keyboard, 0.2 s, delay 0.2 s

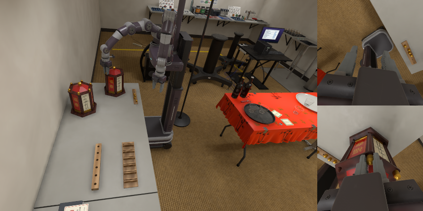R -370 865 1453, 0 100 0, -91 0 42, 17. L 89 764 1130, 0 100 0, -82 0 57, 56. Base. Camera 1105, 8 63 77, 99 -13 0

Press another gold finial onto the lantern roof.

R> f2 x17
